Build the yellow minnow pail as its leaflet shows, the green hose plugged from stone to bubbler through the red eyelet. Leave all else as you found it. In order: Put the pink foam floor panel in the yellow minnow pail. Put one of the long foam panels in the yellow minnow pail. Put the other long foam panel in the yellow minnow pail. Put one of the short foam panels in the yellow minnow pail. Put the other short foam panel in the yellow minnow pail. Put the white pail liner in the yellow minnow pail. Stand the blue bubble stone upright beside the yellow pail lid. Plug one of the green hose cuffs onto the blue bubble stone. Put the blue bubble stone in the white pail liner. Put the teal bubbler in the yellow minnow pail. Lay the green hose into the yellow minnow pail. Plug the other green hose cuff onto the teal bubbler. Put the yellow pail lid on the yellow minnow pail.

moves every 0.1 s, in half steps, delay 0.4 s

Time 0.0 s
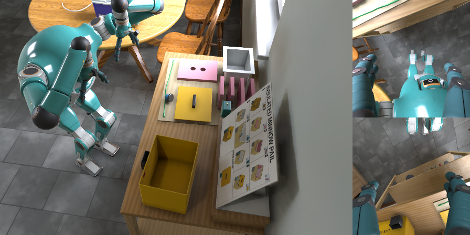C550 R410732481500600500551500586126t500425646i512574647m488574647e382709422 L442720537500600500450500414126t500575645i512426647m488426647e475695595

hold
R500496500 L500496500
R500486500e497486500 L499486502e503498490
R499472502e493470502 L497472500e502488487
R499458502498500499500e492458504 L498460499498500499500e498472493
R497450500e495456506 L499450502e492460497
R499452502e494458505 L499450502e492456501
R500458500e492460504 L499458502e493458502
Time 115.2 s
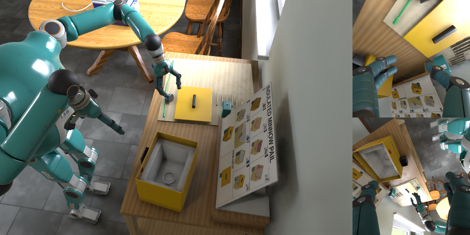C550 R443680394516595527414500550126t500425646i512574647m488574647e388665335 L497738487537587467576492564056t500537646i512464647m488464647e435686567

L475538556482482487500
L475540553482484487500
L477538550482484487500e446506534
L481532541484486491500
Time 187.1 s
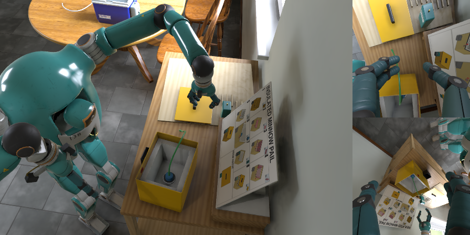C550 R437681348525595519439500580126t500425646i512574647m488574647e363665315 L530715447511598519589499454044t500531645i512470646m488470646e490655502

L529514535504538495500
L530520533504536495500
L531524529502536494500
L533530530502538494500
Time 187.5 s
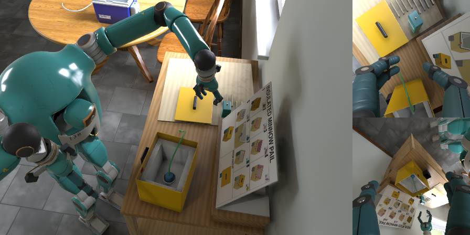C550 R437681348525595519439500580126t500425646i512574647m488574647e363665315 L535716453516597517575499434044t500531645i512470646m488470646e490656509

L533530530500538493500
L531532531500536493500
L533530530502536494500
L533530530503536492500e491508528
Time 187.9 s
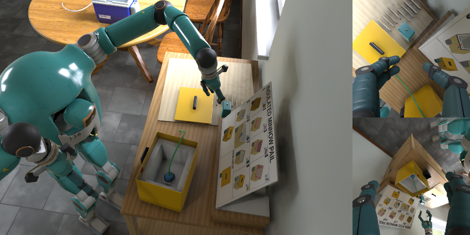C550 R437681348525595519439500580126t500425646i512574647m488574647e363665315 L542721461525596513551499414044t500531645i512470646m488470646e489658516

L533530530502536491500e491508528
L534530531500538493500e491512528
L534528531500538493500
L533528530502536494500
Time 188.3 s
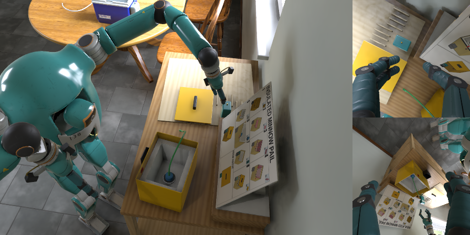C550 R437680348525595519439500580126t500425646i512574647m488574647e363665315 L550727467532595507525498403044t500531645i512470646m488470646e487662523

L528528529502532494500
L523522523501526496500
L516512515501518496500
L508506506
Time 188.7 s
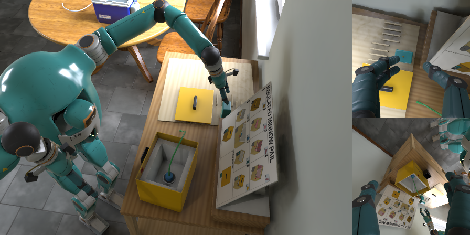C550 R437680348525595519439500580126t500425646i512574647m488574647e363665315 L557734474538593498498499400044t500531645i512470646m488470646e485664528

hold
hold
hold
L500514500500496500500t500509500i500491500m500491500
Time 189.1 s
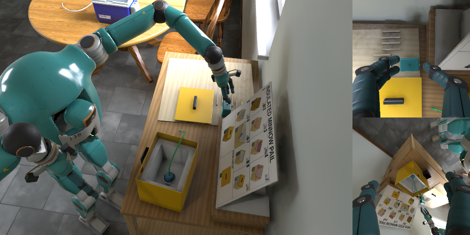C550 R437680348525595519439500580126t500425646i512574647m488574647e363665315 L561738478540591492481500402044t500531645i512470646m488470646e485667531

L499528502500492500500t500515500i500485500m500485500
L498536503500490500500
L499536504500490500500i500491500
L500544503500492500500t500503500m500497500
L499550502
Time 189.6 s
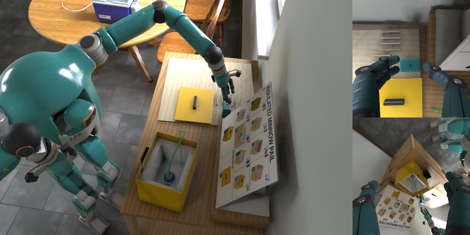C550 R437680348525595519439500580126t500425646i512574647m488574647e363665315 L562739478540591493482500402047t500532645i512469646m488469646e485667531

L499548502
L500538500
L500532500
L500526500
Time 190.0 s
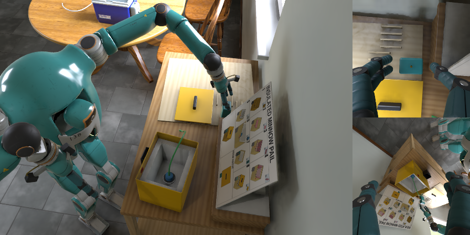C550 R437680348525595519439500580126t500425646i512574647m488574647e363665315 L561747479540591495488500401073t500546645i512456646m488455646e486670530

L500514500
L498504499
hold
hold
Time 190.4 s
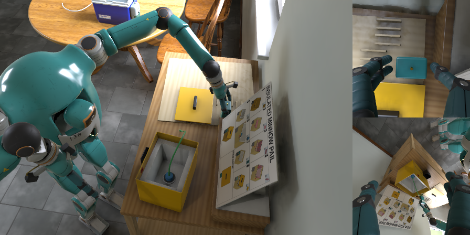C550 R437680348525595519439500580126t500425646i512574647m488574647e363665315 L561756479540591496489500401074t500546645i512455646m488455647e488673528

Lt500495500i500505500m500504500
Lt500488500i500512500m500512500
Lt500488500i500512500m500512500
Lt500493500i500506500m500507500
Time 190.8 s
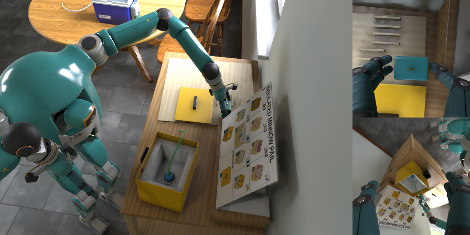C550 R437680348525595519439500580126t500425646i512574647m488574647e363665315 L561758479540591496489500401074t500546645i512455646m488455647e488674528

Lt500494499i500504499m500504499
Lt500485497i500511498m500510498
Lt500476493i500518496m500517496
Lt500475493i500519496m500518496
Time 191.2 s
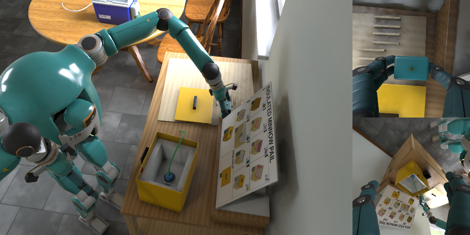C550 R437680348525595519439500580126t500425646i512574647m488574647e363665315 L561758479540591496489500401055t500537645i512464646m488464647e488674528

Lt500474493i500521496m500520496
hold
Lt500475493
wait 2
L500480500t500476494i500520496m500519496
L500456500
L500428497e488468509
L494412495
L484406488
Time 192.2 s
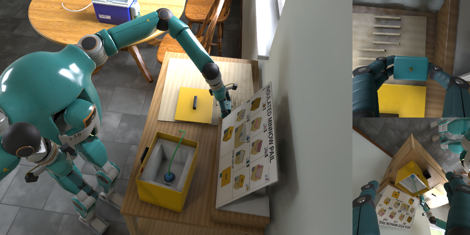C550 R437680348525595519439500580126t500425646i512574647m488574647e363665315 L561758479540591496489500401052t500534645i512465646m488465646e488674528

L472412481500502500500
L459422474500504500500
L447432467500506500500t500477494m500518496
L435444460500508500500
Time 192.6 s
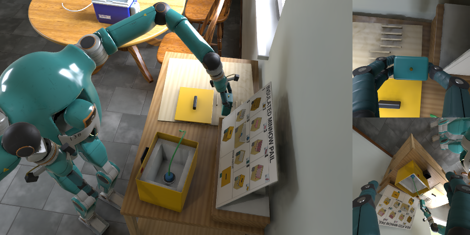C550 R437680348525595519439500580126t500425646i512574647m488574647e363665315 L560742478541591495489500401052t500534645i512465646m488465646e486668530

L425448453499508502500i500519496
L420454450500508503500
L417458447502510501500e495478494
L416460446500510500500e497476490
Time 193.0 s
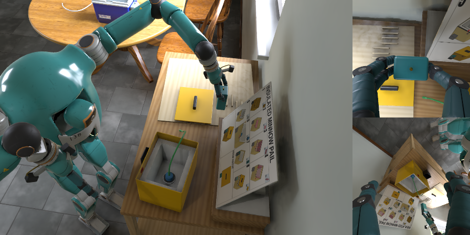C550 R437680348525595519439500580126t500425646i512574647m488574647e363665315 L551726472541591494485500401052t500534645i512465646m488465646e482663534

L414458448500508500500e498476486
L413466449500508503500
L416454446500508500500
L413472446503508502500
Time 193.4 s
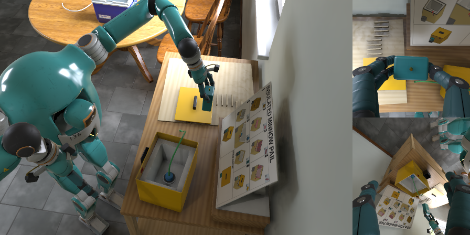C550 R437680348525595519439500580126t500425646i512574647m488574647e363665315 L533716461540591491479500402052t500534645i512465646m488465646e480659534

L412472444502506501500
L412480444503504500500e511468446
L410488444503504500500e510464434
L408496443506502499500e512466421
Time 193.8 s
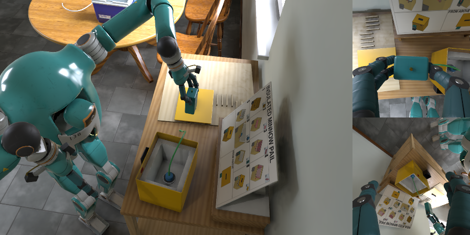C550 R437681348525595519439500580126t500425646i512574647m488574647e363664315 L514708449539591490473501404052t500534645i512465646m488465646e480654530

L409500441506502499500e509466409
L410502439506500499500e503468400
L413504439506500499500e497470395
L416508442504500498500e487472395
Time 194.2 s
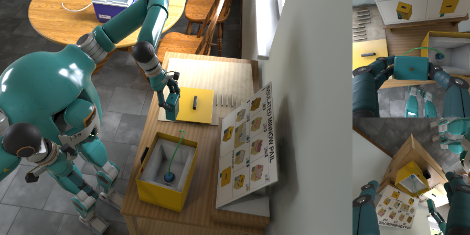C550 R437681348525595519439500580126t500425646i512574647m488574647e363665315 L495705437540591490470503405052t500534645i512465646m488465646e483648519

L423526449506500499500e487484398
L440540460
L459562469503500500500
L477582480
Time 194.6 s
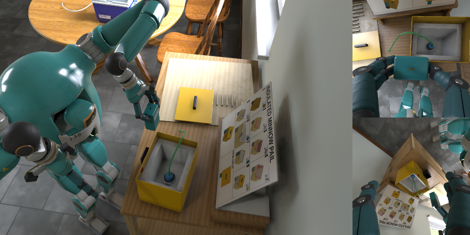C550 R437680348525595519439500580126t500425646i512574647m488574647e363664315 L476705424541591494470508405052t500534645i512465646m488465646e484641497

L488592489
L495586494e513540462
L498568493e509534469
L498550496e507528480
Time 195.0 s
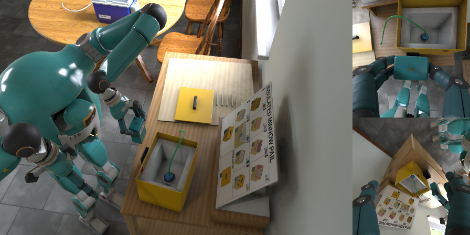C550 R437681348525595519439500580126t500425646i512574647m488574647e363665315 L465716416542591497470511405052t500534645i512465646m488465646e482640477

L498538499e505522486
L500520500e504510495
Le504504498
L500498500
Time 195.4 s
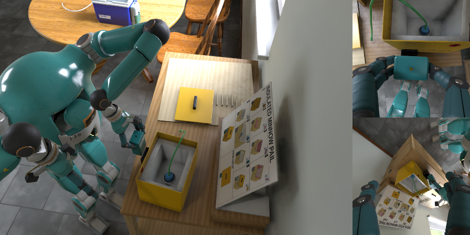C550 R437680348525595519439500580126t500425646i512574647m488574647e363665315 L464734414542591497470511405052t500534645i512465646m488465646e484649467

hold
hold
hold
L504500501500502497500
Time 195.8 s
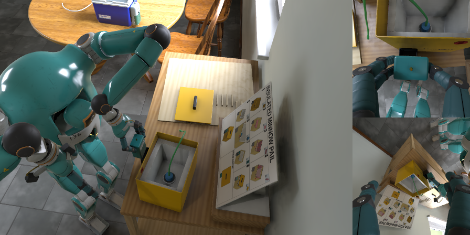C550 R437681348525595519439500580126t500425646i512574647m488574647e363665315 L464738414542591497470510405052t500534645i512465646m488465646e485652465

L510500500500502493500
L512498501501502488500
L512498501500500487500
L513500502500500487500
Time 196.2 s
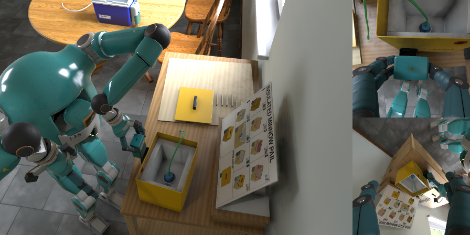C550 R437680348525595519439500580126t500425646i512574647m488574647e363665315 L464737414542591497470510405052t500534645i512465646m488465646e485652465

L513500502501502488500
L512502501500502490500
L509504502499502492500
L504510501499500494500
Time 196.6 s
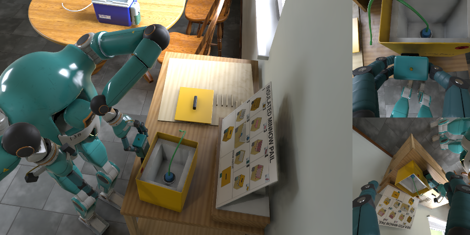C550 R437680348525595519439500580126t500425646i512574647m488574647e363665315 L467737414549587496470513405052t500534645i512465646m488465646e484652464

L502514501
L500516500501500498500
L499514502
L496512499
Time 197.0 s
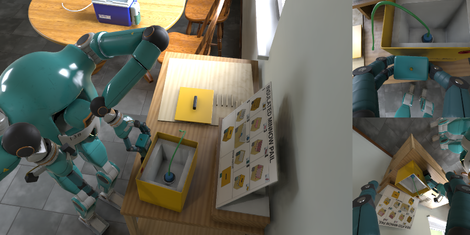C550 R437681348525595519439500580126t500425646i512574647m488574647e363665315 L469738415555583495470515406052t500534645i512465646m488465646e484652462

L492506497
L495502496
hold
hold
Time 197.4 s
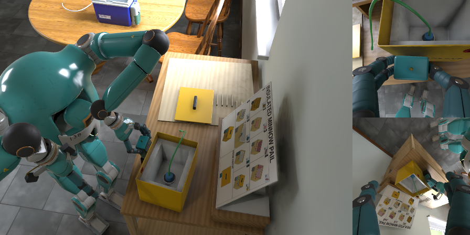C550 R437681348525595519439500580126t500425646i512574647m488574647e363665315 L469741415556583496470516406052t500534645i512465646m488465646e484654460

hold
L500500500499500502500
L502500501496500505500
L506500502495500506500
L506502502496500509500
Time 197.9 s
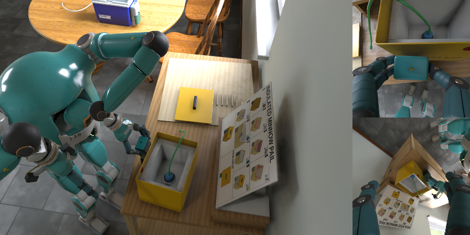C550 R437680348525595519439500580126t500425646i512574647m488574647e363665315 L468742415556583496470516406052t500534645i512465646m488465646e484655459

L505502504496498509500t500479494m500517497
L506502502496498509500
L506502502495500506500
L506500502495500506500
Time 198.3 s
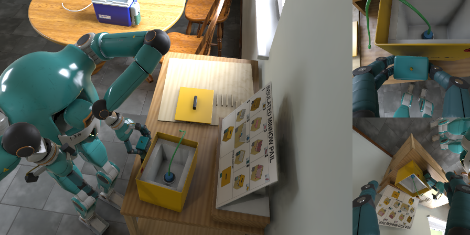C550 R437680348525595519439500580126t500425646i512574647m488574647e363665315 L469742415553585495470513406052t500534645i512465646m488465646e485655461

L505502504496500509500
L505504504496500509500
L506504502495500506500
L506504502495500506500
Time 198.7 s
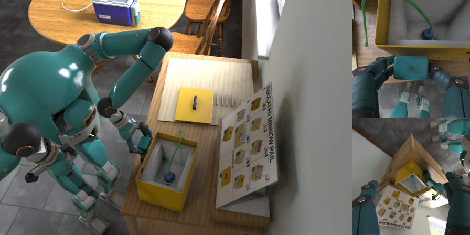C550 R437681348525595519439500580126t500425646i512574647m488574647e363665315 L470743415548587492470508405052t500534645i512465646m488465646e487656466

L508506503497500508500e506500522
L508506503496500509500
L506504502
hold
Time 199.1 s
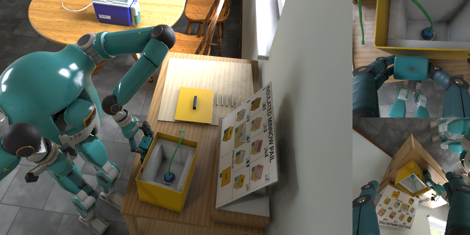C550 R437680348525595519439500580126t500425646i512574647m488574647e363665315 L471744416543590490469504405052t500534645i512465646m488465646e489657472

hold
hold
L499510502
L499522502
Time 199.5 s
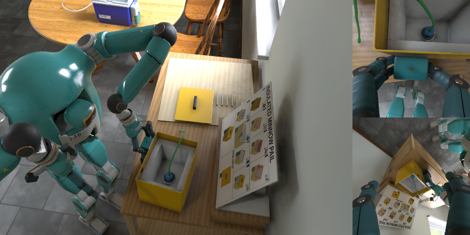C550 R437680348525595519439500580126t500425646i512574647m488574647e363665315 L473745417539591488469500405052t500534645i512465646m488465646e491658476

L498524499
L500520497
L500518500
L499514502
hold
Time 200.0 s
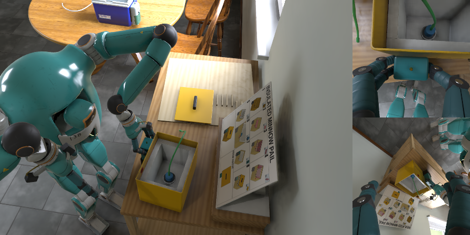C550 R437680348525595519439500580126t500425646i512574647m488574647e363665315 L473748417539591488469500405052t500534645i512465646m488465646e491660475

L500502500
hold
hold
hold
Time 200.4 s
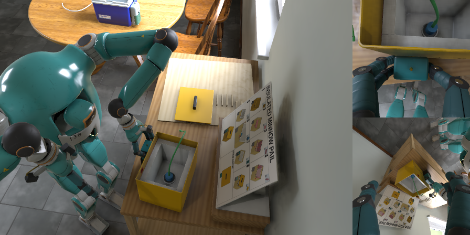C550 R437680348525595519439500580126t500425646i512574647m488574647e363665315 L473752417539591488470500405052t500534645i512465646m488465646e492663474

L498502499
L500506500
L500510500
L500510500
L500508500
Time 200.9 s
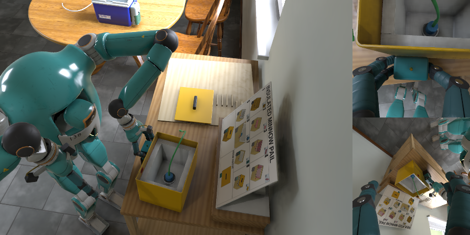C550 R437680348525595519439500580126t500425646i512574647m488574647e363665315 L473752417539591488469500405052t500534645i512465646m488465646e492663474

L500498500
hold
hold
hold
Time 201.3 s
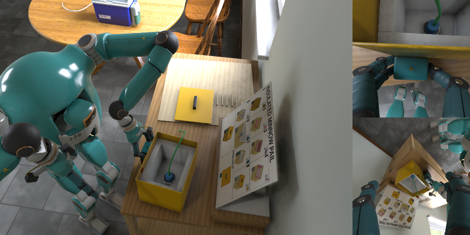C550 R437680348525595519439500580126t500425646i512574647m488574647e363665315 L473754417539591488469500405052t500534645i512465646m488465646e492664473

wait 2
L500500500t500480495i500517496m500516497
Lt500491498i500508499m500507499
Lt500501500i500499500m500499500
Lt500502500i500498500m500498500
Lt500503500i500497500m500497500
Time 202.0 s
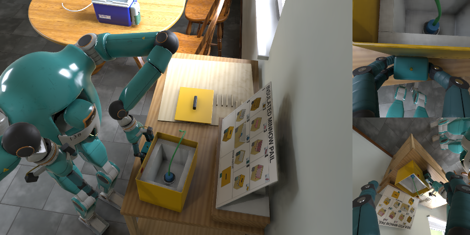C550 R437680348525595519439500580126t500425646i512574647m488574647e363665315 L473754417539591488469500405052t500535645i512465646m488465646e492664473

Lt500503500i500496500m500496500
Lt500510500i500491500m500491500
Lt500508500i500493500m500493500
hold
Li500498500m500498500
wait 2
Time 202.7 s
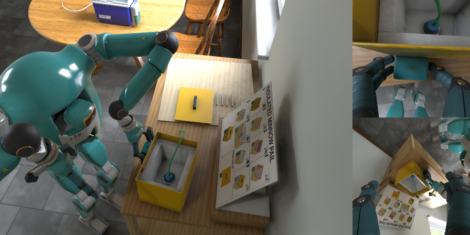C550 R437681348525595519439500580126t500425646i512574647m488574647e363665315 L473754417539591488469500405062t500540645i512460646m488460646e492664473

L494480501
L489460504
L488448506500502500500
L490444507502506501500
L494440508505516504500
L498440509506526505500
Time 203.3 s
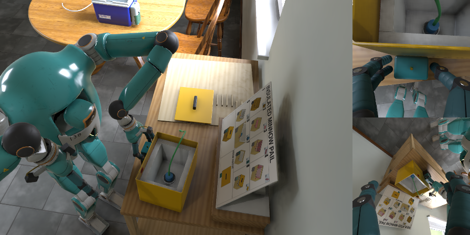C550 R437681348525595519439500580126t500425646i512574647m488574647e363665315 L472753417539591488469500405073t500546645i512455647m488456647e492663474

L502442511506534505500e489460557
L503442512506536505500
L506444512508536506500
L509450514508538506500
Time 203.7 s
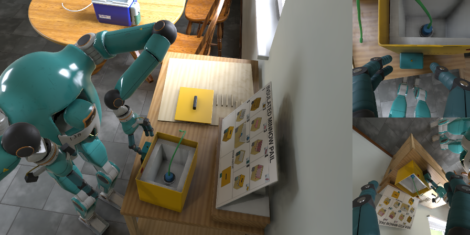C550 R437680348525595519439500580126t500425646i512574647m488574647e363665315 L470740418537592486464501407073t500546645i512455647m488455647e490655479

L517458518508538506500
L521468521509536504500
L527482523508536503500
L531490526506538505500
